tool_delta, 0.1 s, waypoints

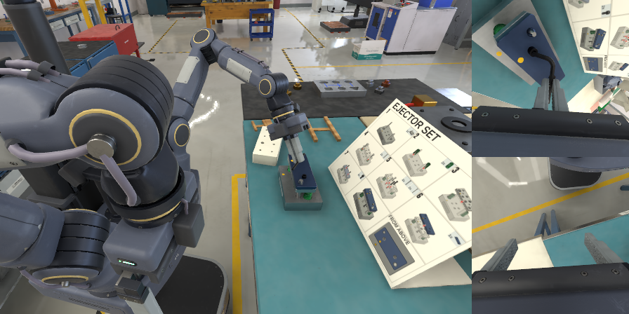R -87 309 167, 0 100 0, 22 0 97, 110. L 172 452 565, 32 79 -53, 68 -58 -45, 5. Base. Camera 589, -1 62 79, 100 2 0

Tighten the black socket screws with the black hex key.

R500500500 L500499503500500499495 B500499500
